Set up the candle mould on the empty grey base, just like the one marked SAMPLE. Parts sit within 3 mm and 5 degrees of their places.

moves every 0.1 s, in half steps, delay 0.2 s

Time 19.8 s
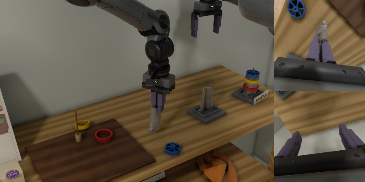C529 R569622590500600500409500459094e615583514 L518656502500600500414500551009e469544466

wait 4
L500498500
hold
hold
L524498509500504500500
L553496518497510501500
L579496528497514501500
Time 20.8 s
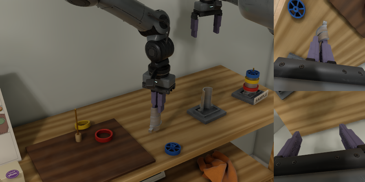C529 R569622590500600500409500459094e615583514 L519656502500600500414500551009e469544466

L592494533499518502500e571508566
L597494533499520504500
L596492535499520504500
L599492534497520501500
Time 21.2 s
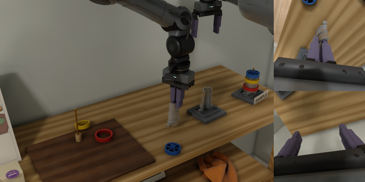C529 R569622590500600500409500459094e615583514 L537655508498600499421499561009e481546477

L598494535497518501500
L597494537499518502500e599500544
L594496538499520502500e601496539
L576502548497518501500e598498529
